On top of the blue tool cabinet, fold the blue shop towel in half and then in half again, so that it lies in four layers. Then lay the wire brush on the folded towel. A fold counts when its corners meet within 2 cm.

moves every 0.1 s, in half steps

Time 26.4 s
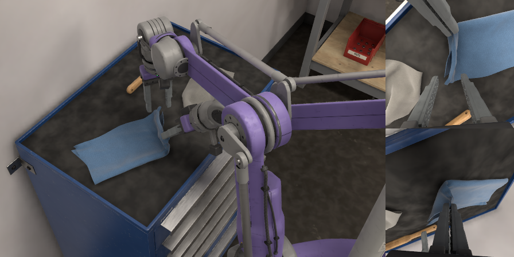C550 R486738446443577529425465444002e606649386 L482736469500600497406499465044e529650381

hold
R500500500501500502500 L495514498502510495500
L490528494503518489500
R500500500500500504500 L490534494504516491500
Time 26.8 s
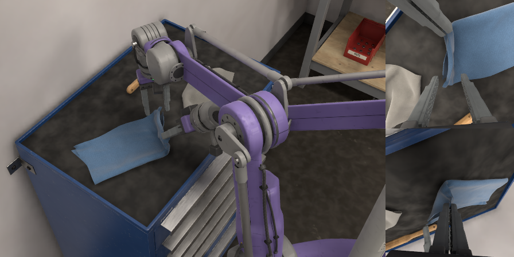C550 R487738446442576529425464444002e606649386 L480739468505600499404504473044e527650382

L494534497502510495500
R500500500502498504500 L499536498
L500536500500502500497
R500500500501500502500 L500530500500502500500
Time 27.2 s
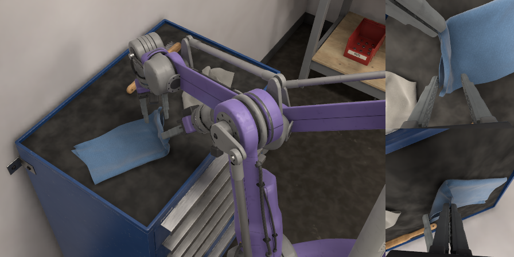C550 R486738446440575529426463443002e606649386 L480746468506600499403505476044e526651384

R500500500 L500522500500502500484
L504512500
L508504502500500500487
L510500502
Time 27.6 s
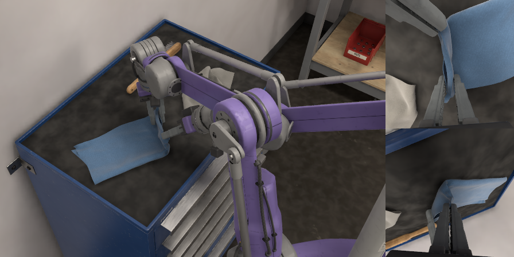C550 R487738446440574529426463444002e606649386 L481749468506600499403505477016e525652385

L510498502500500500492
L510500502
L508500502500500500497
L505500502
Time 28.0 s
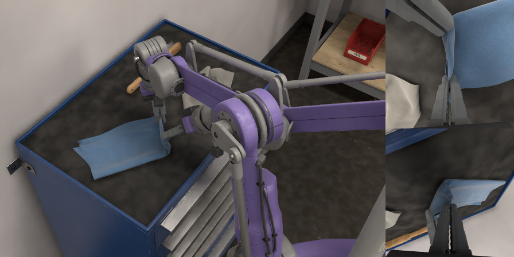C550 R486738446440574529426463444002e606649386 L483749468506600499403505477003e526652384

hold
hold
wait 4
R497500499 L492492498502496499500
R496498497500500496500 L475478491501486497500
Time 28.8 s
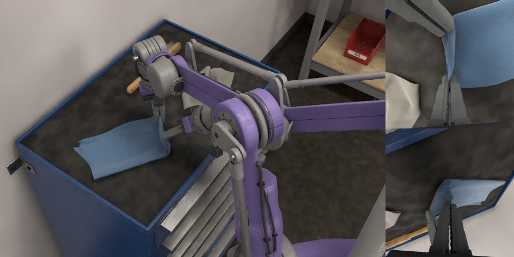C550 R486738446440575529426463444002e606649386 L482748468506600500403506475003e526651384

R493492495500502491500 L462466484503480496500
R486490491499502489500 L454460481505480493500
R475482484497500490500 L449454477508484489500
R462470475495500491500 L445450473510486485500
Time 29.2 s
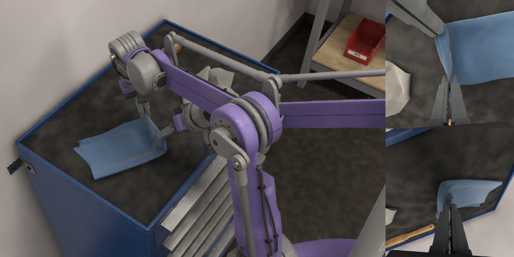C550 R482735443446579528423468445002e604650386 L472739464513599505408514462003e524651381

R452462469494500492500 L444446471516490483500
R448458466492498493500 L443444469517492482500
R451460467493498495500 L447446469516494483500
R457464471494498497500 L455452474514494484500
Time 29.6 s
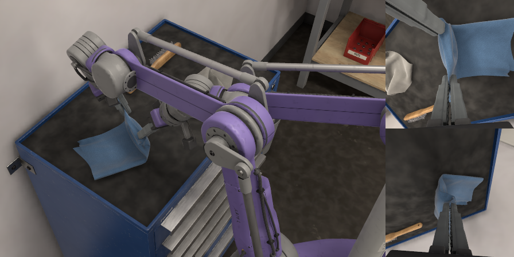C550 R471726437450583524422469446002e598652386 L460727457525595517414530460003e521650378

R471476479 L466466484510496488500
R487490489497500499500
L496496502501500497500
hold
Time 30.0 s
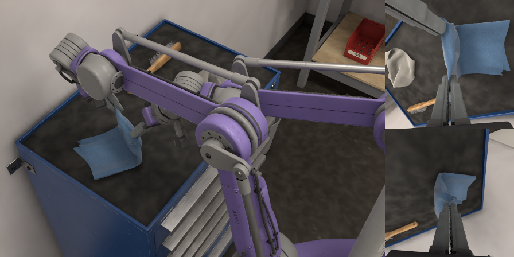C550 R468724435450584523422469446002e596653386 L457724455529593520416535459003e518651377

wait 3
R504502498
hold
R508506502 L506506506497500504500
R524520512501498502500 L522524516494502510500
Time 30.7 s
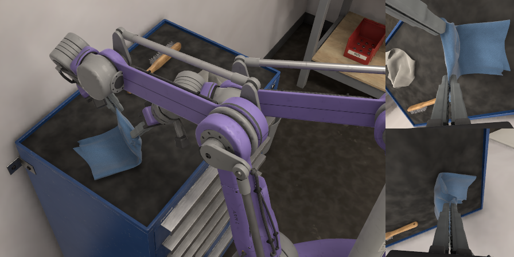C550 R469724435450584523422469446002e596653386 L457724456529594520415535459003e519651377

R542534523505500504500 L541540526488506516500
R554544533506500506500 L554552533484508520500
R557546535506500508500 L555556534480508522500
R554544533506500508500 L554554533482508521500
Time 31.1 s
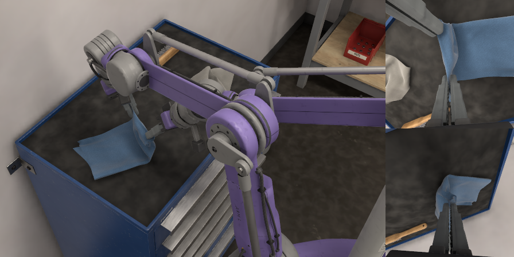C550 R479732441446580527423467445002e602650386 L467734461516598509410518461003e523650379

R544536527504502507500 L549548528485508519500
R528524519 L541542521491512514500
R516514509501500502500 L531532515493512508514
R507506505501498502500 L521522509496510505506
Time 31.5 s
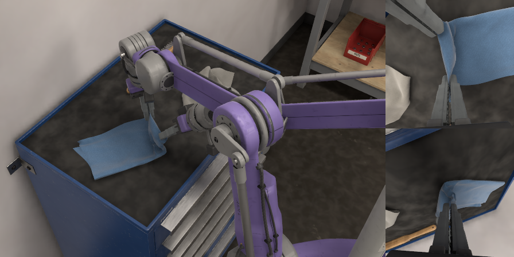C550 R485738445444577529424465444002e605650386 L476743466506600500406506467003e525651382

R504502503 L512512505498506501515
L505504502500502500500
L502494499500500500511
L500478500500502500500
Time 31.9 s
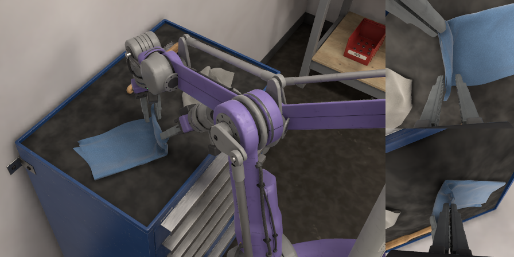C550 R486738446443577528425465444002e605650386 L478744467505600499405504469023e526651383

L497462499500506500504
L494448497500510500500
L486448494500514500500
L472466490503524501500
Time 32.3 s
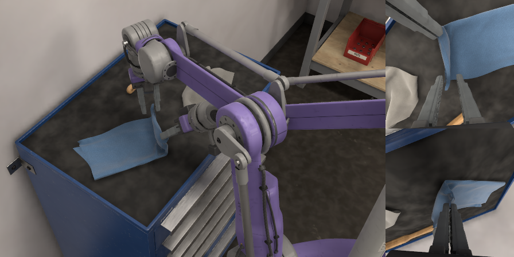C550 R486738446443577528425465444002e605650386 L476734466505600499403504476027e527650381

L458486486503534501500
L453496484503538501500
L456500485501538502500
L456500485501538502500
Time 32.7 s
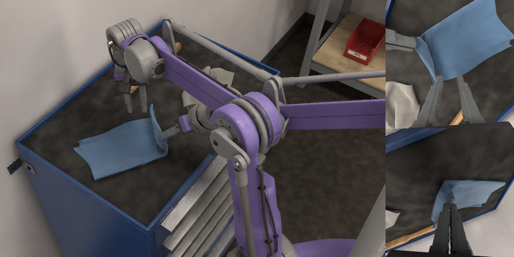C550 R486738446443577528425465444002e605650386 L468733463504600499400504499027e524651381

L456500485501538502500
L453500484501538502500
L453500484502538504500
L453500484504538503500
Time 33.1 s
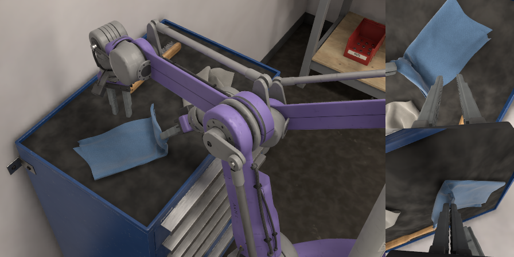C550 R486738446443577528425465444002e605650386 L457733460503600499405503531027e521652382

L455500483501538502504
L456500485501538502500
L454500486501536502500
L454500486501536502497
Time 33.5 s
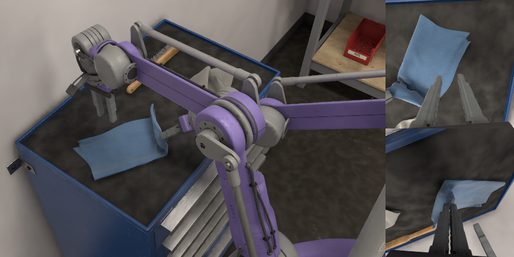C550 R486738446443577528425465444002e605650386 L448733457502600500415501553031e517653383

L455502483501538502500
L455504483501538502500
L456508485501538502500
L456516485499538503500
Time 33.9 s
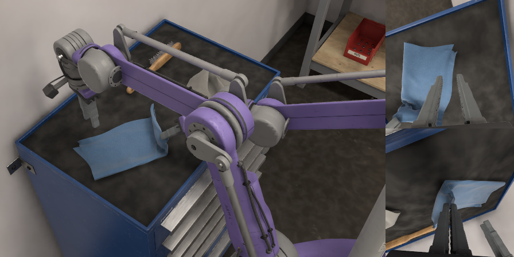C550 R486738446443577528425465444002e605650386 L438733454501600500433500575028e513655384

L458526486499536503500
L467530488500530500500
L475526491500522500500
L488514495500512500500
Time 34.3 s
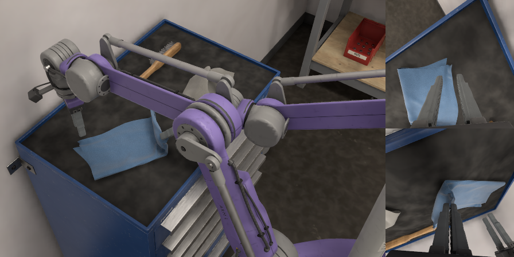C550 R486738446443577528425465444002e605650386 L430738451501600500454500589028e508657386

L497504499
hold
hold
L500526500
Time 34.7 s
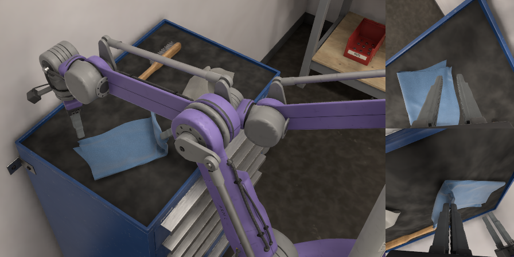C550 R486738446443577528425465444002e605650386 L429740451500600500457500590028e508658386

L501550497
L501552497
L499540498500500500496
L499528498
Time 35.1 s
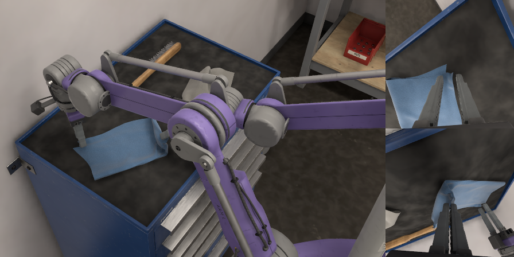C550 R486738446443577528425465444002e605650386 L429750450500600500457500590024e506659387

L501516497500500500489
L501508497
L501502497500500500493
L501500497
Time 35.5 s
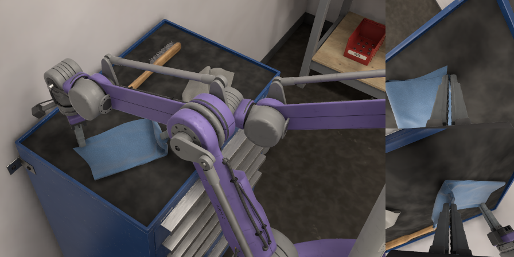C550 R486738446443577528425465444002e605650386 L429752450500600500457500590004e506659387

L503500496500500500495
hold
hold
L500498500
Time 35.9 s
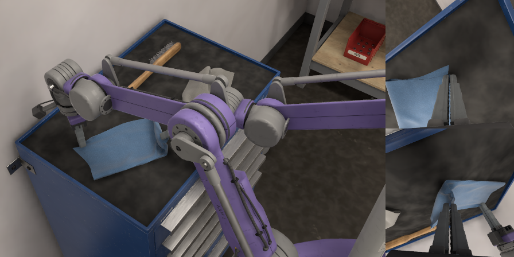C550 R486738446443577528425465444002e605650386 L430752449500600500457500590002e506659387

L499494498
L495484491
L492478484
L488486477
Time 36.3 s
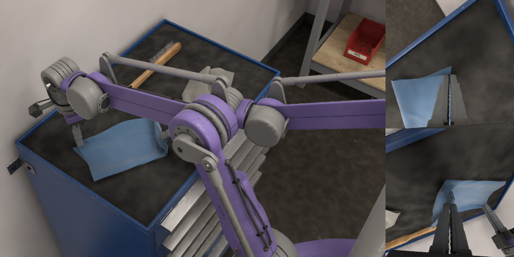C550 R486738446443577528425465444002e605650386 L428748447500600500457500590002e507658386

L487498475
L492502484
hold
hold
hold
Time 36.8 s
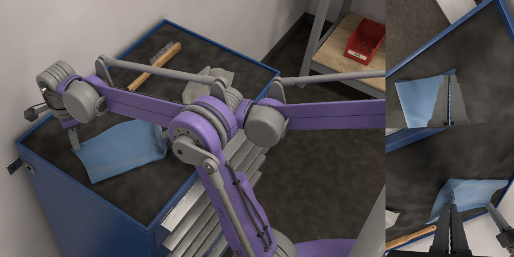C550 R486738446443577528425465444002e605650386 L427749444500600500457500590002e507658385

hold
hold
L495510498
L489516497500500500515
L490512498500500500511
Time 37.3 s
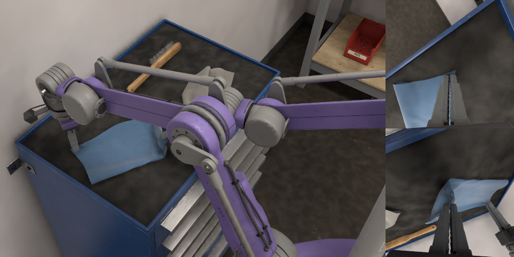C550 R486738446443577528425465444002e605650386 L426750444500600500457500590002e506659385

L494504501500500500524
hold
L499500503
L499496503
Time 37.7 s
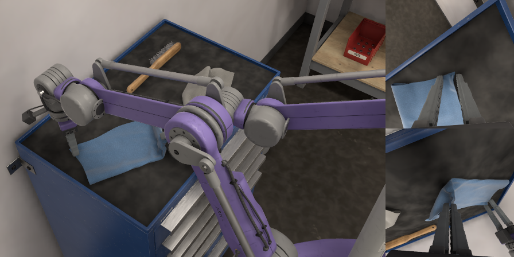C550 R486738446443577528425465444002e605650386 L425751444500600500457500590026e505659386

L498488505500498500500
L498470510500492500500
L501454515500486500500
L515456519500478500505
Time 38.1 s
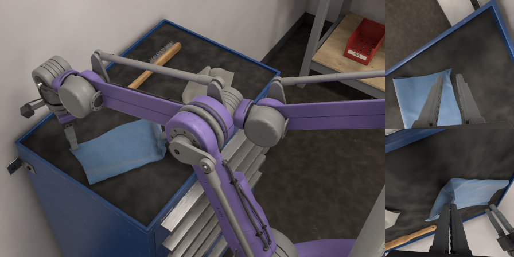C550 R486738446443577528425465444002e605650386 L425745446500600500452500588026e506659386

L532468522500470500503
L545480521500466500500
L552488522500464500500
L554492521499464498500
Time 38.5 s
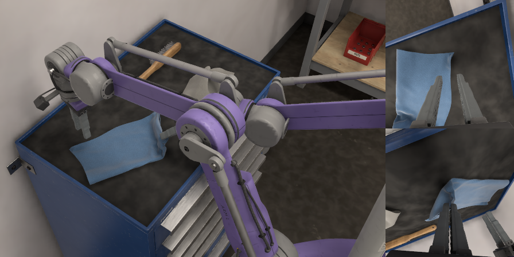C550 R486738446443577528425465444002e605650386 L432740450500600500435500576029e511656385

L554492521499464498504
L552492522499462498500
L552492520499462498505
L553492519499464498500
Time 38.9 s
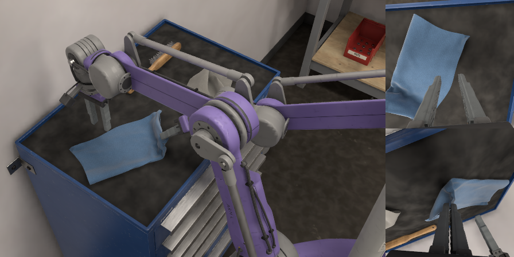C550 R486738446443577528425465444002e605650386 L445738455501600499414501552034e516654383

L554492521499464498500
L554490521499464498500
L552490522499464498503
L552492520499464498500
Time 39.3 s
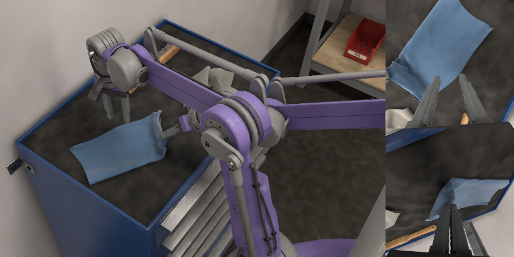C550 R486738446443577528425465444002e605650386 L457736459502600499404502527037e521652382

L552492520500464500500
L554492521498464501500
L554494521497464499504
L555498523499464498500
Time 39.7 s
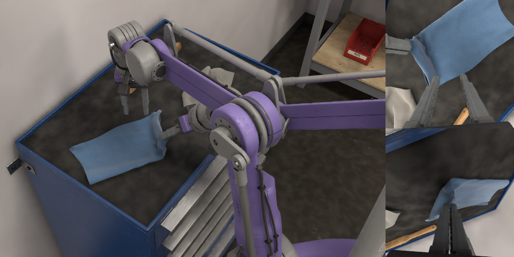C550 R486738446443577528425465444002e605650386 L468734464502600499400502500041e525651381

L554502521499464498500
L549506519499468498500
L540510515500476500500
L523508508500486500500
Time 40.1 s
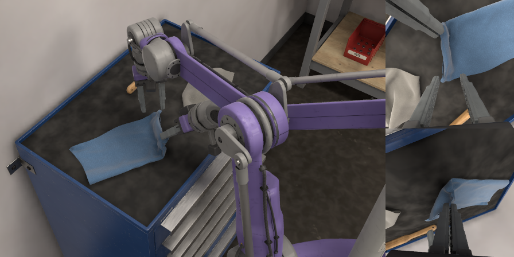C550 R486738446443577528425465444002e605650386 L478735467503600499402503479041e528650381

L508504502500496500504
hold
hold
hold
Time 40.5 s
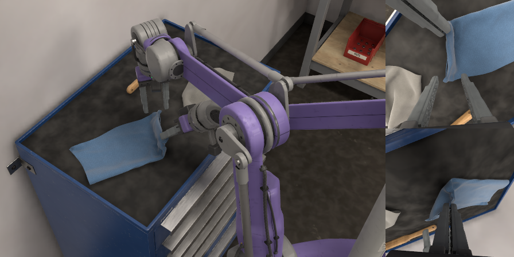C550 R486738446443577528425465444002e605650386 L480736468503600499403502475045e528650381

L500498500500500500497
hold
L500500500
hold
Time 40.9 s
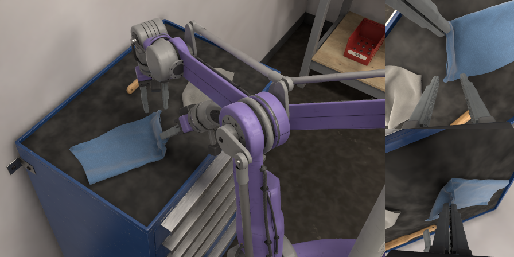C550 R486738446443577528425465444002e605650386 L480736468503600499403502475042e528650381

hold
R500500500499500503500 L496514500500510500497
R500500500500500504500 L490528498500518500496
L492532498500516500500
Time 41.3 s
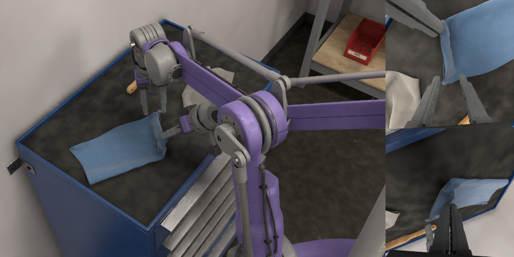C550 R486738446442576528426464444002e606649386 L479740468503600498401502483038e527650382

R500500500501500502500 L496530497500512500500
L499528498501508502500
L497524499501504502490
L496514500500498500500
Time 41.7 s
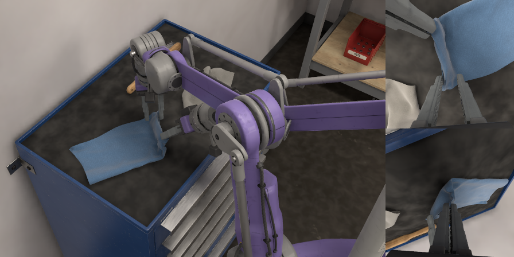C550 R486738446441576529426464444002e606649386 L478745467502600499401502488028e526651383

L492506498500494500490
L491500496500490500500
L491498496500488500491
L492500498500488500500
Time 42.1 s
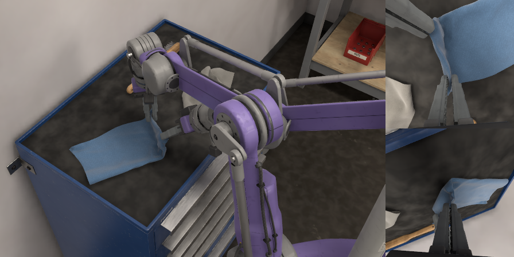C550 R486738446441576529426464444002e606649386 L476745467502600499402502481008e526651383

L492500498500488500495
L492500498498490501500
L492500498498492501500
L495500498500494500500
